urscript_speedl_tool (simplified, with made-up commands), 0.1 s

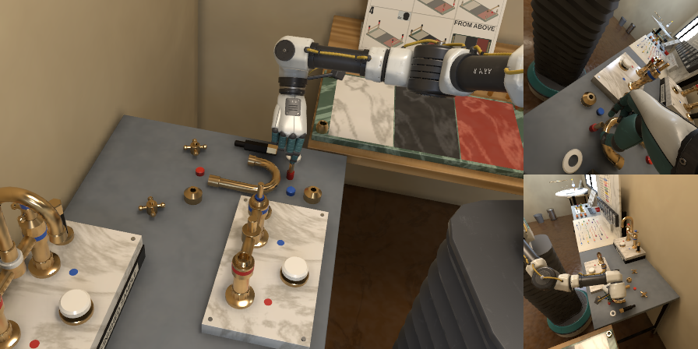R 144 855 988, 0 100 0, -1 0 -100, 19, tips 15 23 125, 15 71 126, 6 44 74, -10 40 66, -21 39 59. Base. Camera 938, 6 69 73, 100 -8 0

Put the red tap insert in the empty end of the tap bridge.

speedl(in_tool([0.014, 0.000, 0.057, 0.00, 0.00, 0.00]), a=5)
rq_move(203)
set_thumb([0.000, 0.000, 0.000])
set_index([0.000, 0.000, 0.000])
set_middle([0.000, 0.000, 0.000])
set_ring([0.000, 0.000, 0.000])
set_little([0.000, 0.000, 0.000])
set_base([0.000, 0.000, 0.00])
